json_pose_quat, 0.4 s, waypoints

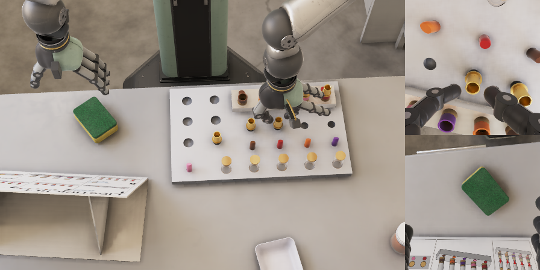R 450 -251 1076, 0 0 -100, 0 100 0, 126, tips 0 -75 145, 23 74 147, 0 74 147, -23 74 147. L 489 197 964, -1 5 -100, 19 -98 -5, 24, tips 0 22 145, 23 -102 130, 0 -20 147, -23 -103 129. Base. Camera 1197 31 2255, -46 0 -89, 3 100 -2
{"right": {"position": [0.450, -0.251, 1.076], "rotation": [0.000, 0.000, -1.000, 0.000], "gripper": 0.126, "thumb": [0.000, -0.075, 0.145], "index": [0.023, 0.074, 0.147], "middle": [0.000, 0.074, 0.147], "ring": [-0.023, 0.074, 0.147]}, "left": {"position": [0.489, 0.197, 0.964], "rotation": [0.025, -0.995, -0.096, 0.003], "gripper": 0.024, "thumb": [0.000, 0.022, 0.145], "index": [0.023, -0.102, 0.130], "middle": [0.000, -0.020, 0.147], "ring": [-0.023, -0.103, 0.129]}, "base": [0.000, 0.000, 0.000]}

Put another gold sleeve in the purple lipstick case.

{"left": {"position": [0.489, 0.196, 0.950], "gripper": 0.013, "thumb": [0.000, 0.015, 0.143], "middle": [0.000, -0.012, 0.145], "ring": [-0.023, -0.101, 0.131]}, "base": [0.000, 0.000, -0.001]}
